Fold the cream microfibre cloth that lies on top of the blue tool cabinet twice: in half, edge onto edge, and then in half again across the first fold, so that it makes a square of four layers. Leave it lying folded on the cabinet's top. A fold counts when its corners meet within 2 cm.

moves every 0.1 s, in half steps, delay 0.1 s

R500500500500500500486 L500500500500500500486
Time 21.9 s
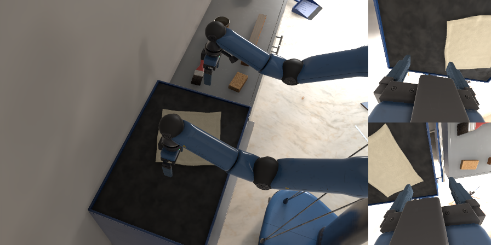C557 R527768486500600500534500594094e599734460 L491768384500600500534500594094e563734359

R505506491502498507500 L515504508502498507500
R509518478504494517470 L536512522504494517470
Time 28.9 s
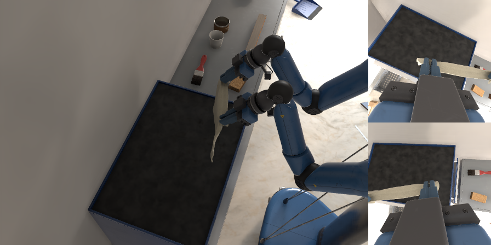C557 R533745459436577504506500600003e623759445 L530745412432573505506500600007e605761368

R444538505 L442540501499500499500
R435550506 L434552502
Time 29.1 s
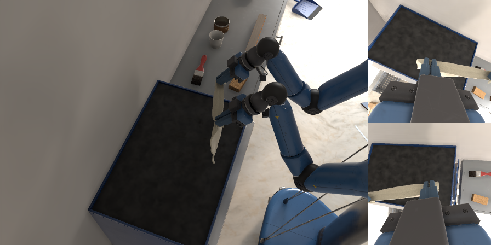C557 R528748459436577504506500600003e622759445 L525748412432574504506500600007e603761367

R434556504 L432558503
R434560504 L435562503500500497500
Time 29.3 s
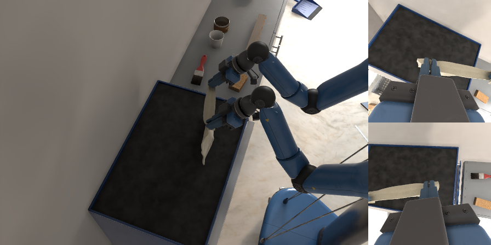C557 R519757460436577504506500600003e621758445 L516756413433574504506500600007e601761366

R438564506 L438566503
R444568505 L441568503501502499500
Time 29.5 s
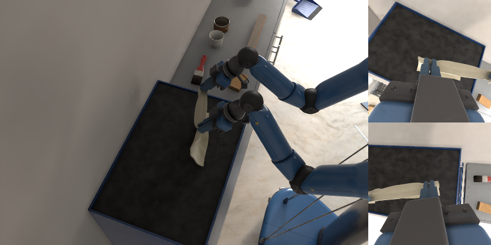C557 R512764460436577504506500600003e619757445 L509764413434575504506500600007e599760365

R456574503 L455574502500502497500
R472582501 L473582500
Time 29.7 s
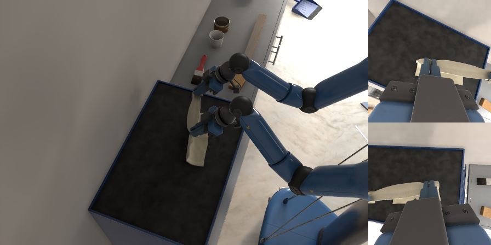C557 R508773460436577504506500600003e618756445 L505772414435576504507500600007e598760364

R494586500 L494588500
R514586499 L513588498500500497500
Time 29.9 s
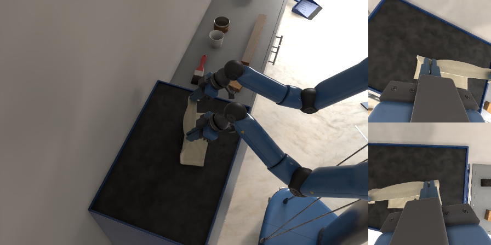C557 R507780460436577504506500600003e620758444 L504780414435576504507500600007e600761362

R531580499 L530582497
R542572498 L542572495
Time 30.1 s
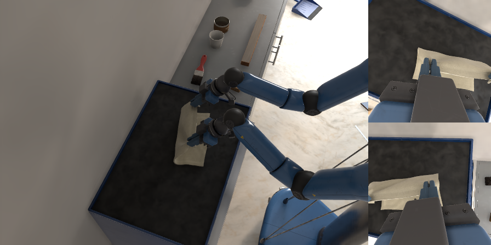C557 R510789460436577504506500600003e625761444 L507789414436577504506500600007e603763360

R547556499 L547556496
R545538498 L545540495
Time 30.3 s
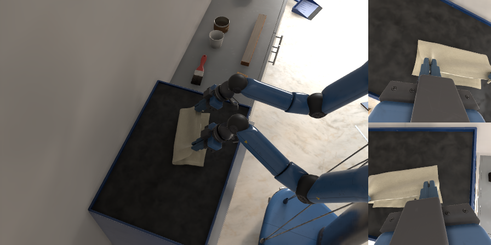C557 R515796460436577504506500600003e630764443 L512795413436577504506500600007e607766357

R531522499 L532524497
hold
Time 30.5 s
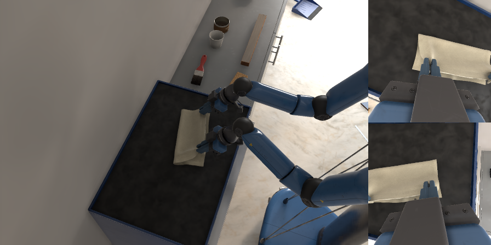C557 R519798460436577504506500600003e634765442 L516798413436577504507500600007e610767356

hold
hold
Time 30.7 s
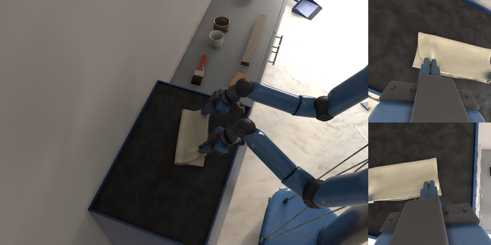C557 R519798460436577504506500600003e634765442 L516798413436577504507500600007e610767356

hold
hold
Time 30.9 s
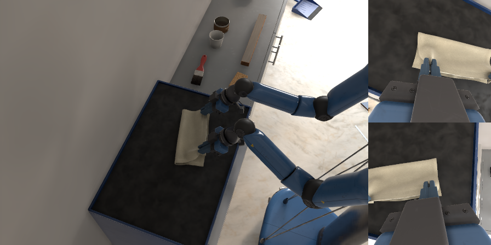C557 R519799460436577504506500600003e634765442 L516798413436577504507500600007e610767356

R493502502500510500500 L483502498500510500500
R487506502501518501500 L467506500500518500500
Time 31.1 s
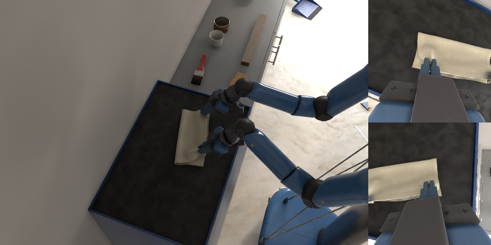C557 R518799460436577507511501599003e634765442 L513799413436577508511500599008e610767355

R497512500501514501500 L481512497500514500500
R510516501 L504516496
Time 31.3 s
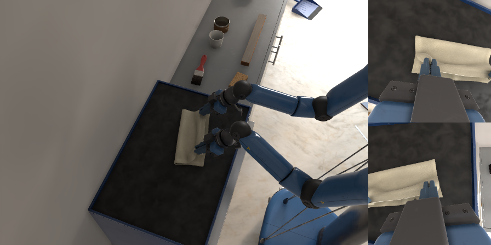C557 R518800460436576509515500599003e633765441 L512800413437577510515500599008e609767355

R513516498 L511516499
R508514494 L509514505
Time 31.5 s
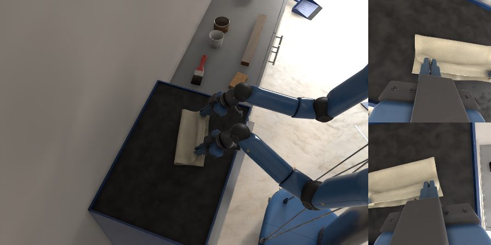C557 R519802459436576510515500599003e635766441 L513802413437577510516499599008e610767354

R502514491 L505514510
R498516487 L502516513
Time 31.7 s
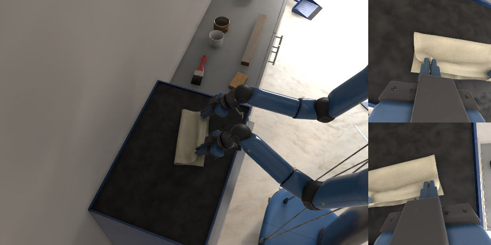C557 R519803459436576510516500599003e635766440 L514803414437577510516500599007e610767355

R494516486 L499514513
R495514490 L499514510
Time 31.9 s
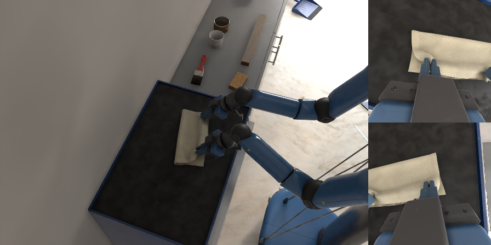C557 R519805457436576510515500599003e635766440 L514805415437577510516500599007e609767355

R500508500 L499508501
R503504508 L500504492
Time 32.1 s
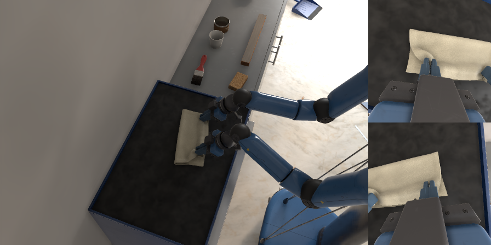C557 R518806457436576510515500599003e635766440 L513806415437577510516500599007e609767356

R503504514 L499504486
R503504514 L499504486
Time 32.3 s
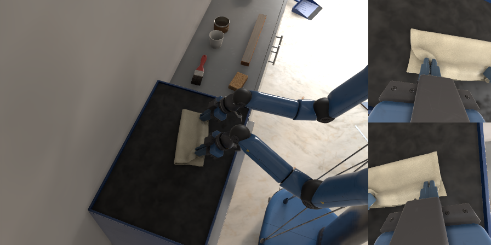C557 R519807458436576510515500599003e635766440 L513807414437577510516500599007e610767355

R502504510 L498504490
R500506506 L498504493
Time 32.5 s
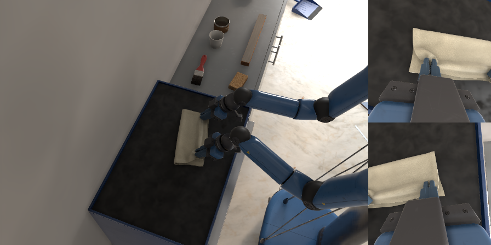C557 R519807459436576510515500599003e635766441 L513807413437577511516499599007e610767354

L498504496
hold
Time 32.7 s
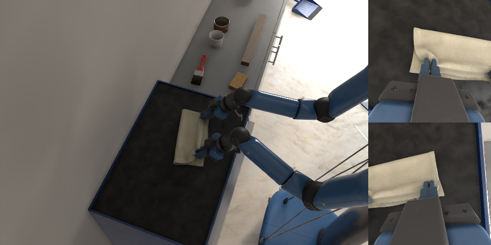C557 R519807459436576509515501599003e635766441 L513807413437577511516499599008e610767354

hold
R500504506501502499515 L498502496497500500508
R502504507501502499525 L498504493497500500521
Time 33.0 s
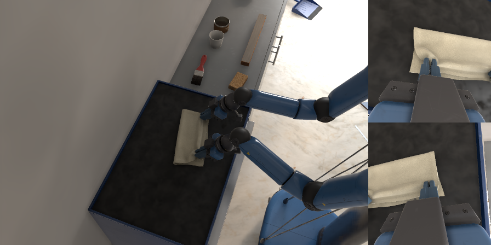C557 R519807460436576510515501599003e635766441 L513807413436577510516500599008e610767354

R502504507 L498502493
R502502507 L498500496500500500500
